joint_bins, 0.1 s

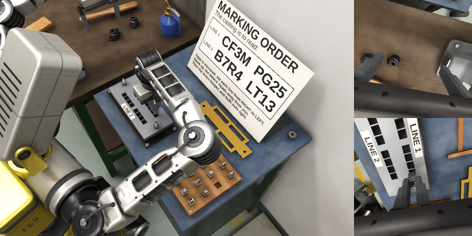R joints 114 20 -102 95 -67 85 -4, 417 -35 76, 0 0 -100, 97 -24 0, 12. L joints 121 43 -109 66 -70 102 -82, 518 323 164, 0 0 -100, -97 23 0, 110. Torso joints 355. Base. Camera 52 -487 912, 38 37 -85, 67 -74 -2

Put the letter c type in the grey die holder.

128 128 128 128 127 127 128 0 128 128 128 128 128 128 128 255 128 128 128 128
